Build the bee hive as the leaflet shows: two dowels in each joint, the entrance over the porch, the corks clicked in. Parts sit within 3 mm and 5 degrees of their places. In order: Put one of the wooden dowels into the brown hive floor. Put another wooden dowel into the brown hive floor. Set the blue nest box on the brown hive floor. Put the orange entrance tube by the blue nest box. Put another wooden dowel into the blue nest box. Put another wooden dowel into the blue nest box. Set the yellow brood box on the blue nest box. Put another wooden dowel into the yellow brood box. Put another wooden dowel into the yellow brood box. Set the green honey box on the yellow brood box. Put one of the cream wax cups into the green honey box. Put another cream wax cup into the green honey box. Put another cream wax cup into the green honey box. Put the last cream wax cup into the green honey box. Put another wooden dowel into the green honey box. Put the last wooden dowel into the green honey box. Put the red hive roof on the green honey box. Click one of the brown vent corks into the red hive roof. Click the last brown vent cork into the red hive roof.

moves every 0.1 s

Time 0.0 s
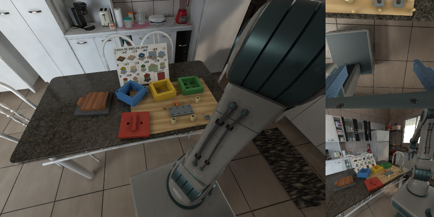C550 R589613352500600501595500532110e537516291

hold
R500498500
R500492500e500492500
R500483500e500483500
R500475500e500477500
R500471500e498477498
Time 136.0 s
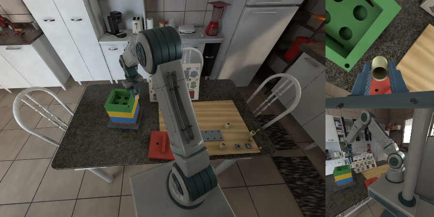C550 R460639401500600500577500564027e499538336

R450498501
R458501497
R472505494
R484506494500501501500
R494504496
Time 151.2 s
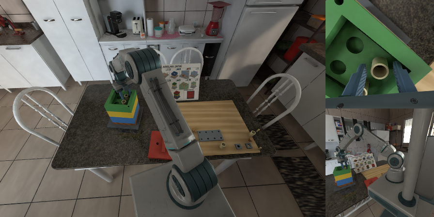C550 R443653413499600501577500564044e488555348

R503477499
R511480496
R522486491
R534491486
R544495481
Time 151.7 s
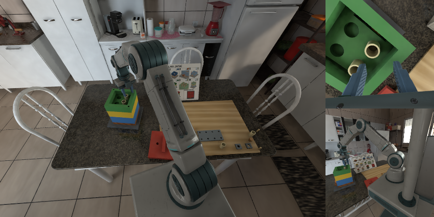C550 R450644410499600501577500564044e494547343

R551499478
R554501477
R554503477
R553505478
R553506478
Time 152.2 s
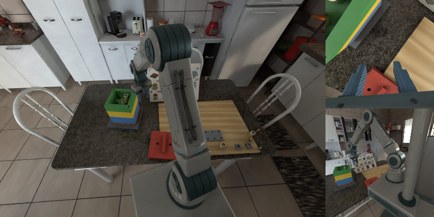C550 R476645398499600501577500564044e507534335

R553507478
R553507477
R553508477
R553508477499500499500
R553509477
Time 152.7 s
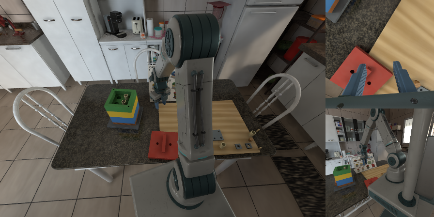C550 R503649386499600501577500564044e519528328

R552510478
R552511478
R552511478
R552512477
R552512477
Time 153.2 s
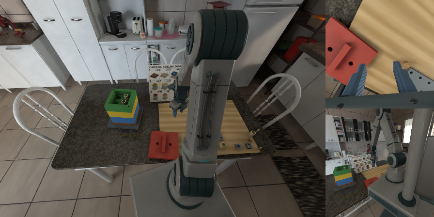C550 R529655375500600501577500564044e530525324

R552513478
R552513478
R551514478
R551515478
R551516478
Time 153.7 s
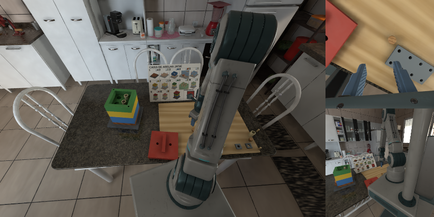C550 R555662364500600501577500564044e543527323

R551517478
R551517478
R550519479
R549521479500499500500
R548523480
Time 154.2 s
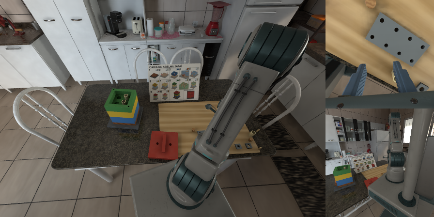C550 R581672352500600500577500564044e562533323

R547525480
R542528482
R533529485
R523525491
R512520495
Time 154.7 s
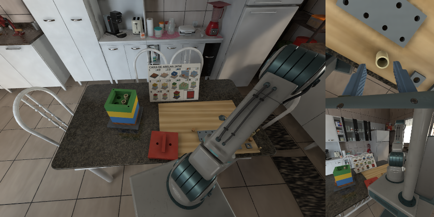C550 R600685344500600500576500564044e580544323

R505512498
R501506499
hold
hold
hold
hold
